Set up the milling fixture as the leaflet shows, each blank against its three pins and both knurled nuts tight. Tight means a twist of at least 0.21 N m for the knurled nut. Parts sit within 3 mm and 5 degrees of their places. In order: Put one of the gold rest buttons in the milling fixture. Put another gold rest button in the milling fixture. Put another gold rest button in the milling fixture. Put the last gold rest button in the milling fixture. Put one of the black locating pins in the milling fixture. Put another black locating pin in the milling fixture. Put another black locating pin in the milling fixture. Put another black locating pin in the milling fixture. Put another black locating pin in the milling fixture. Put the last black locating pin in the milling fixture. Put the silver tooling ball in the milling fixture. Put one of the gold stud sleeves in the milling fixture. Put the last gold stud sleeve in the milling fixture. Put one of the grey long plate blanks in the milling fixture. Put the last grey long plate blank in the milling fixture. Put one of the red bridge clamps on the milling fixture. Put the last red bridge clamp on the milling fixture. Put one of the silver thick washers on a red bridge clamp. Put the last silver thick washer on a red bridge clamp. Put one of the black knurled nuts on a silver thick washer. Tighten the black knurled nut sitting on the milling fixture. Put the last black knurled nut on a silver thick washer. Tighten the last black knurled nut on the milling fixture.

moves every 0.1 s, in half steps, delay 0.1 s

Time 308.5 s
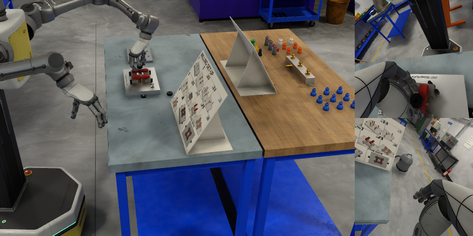C532 R419702572500600500593500464104t509490633i525612635m506613635r489613631e321646534 L450733745513598514566481573036t514476634i525423635m507423635r489457571e395655802

hold
L497498503
L495498503
L496498501
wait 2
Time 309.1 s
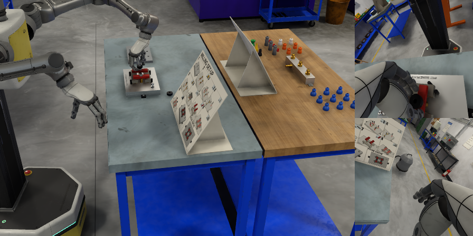C532 R419702572500600500593500464104t509490633i525612635m506613635r489613631e321646534 L450733745513598514566481573036t514476634i525423635m507423635r489457571e395655802

hold
Lt501497500i500504500m500504500
Lt501493500i500507500m500507500
Lt502490500i500510500m500510500
Lt500498500
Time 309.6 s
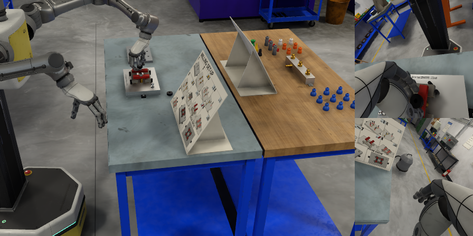C532 R419702572500600500593500464104t509490633i525612635m506613635r489613631e321646534 L450733745513598514566481573028t515473634i525428635m506428635r489457571e395655802

Lt501491498i500502499m500502499r500500499
Lt502478493i499506497m500506496r500500497
Lt504465486i498512495m500512493
L496498501t504466486r500500497
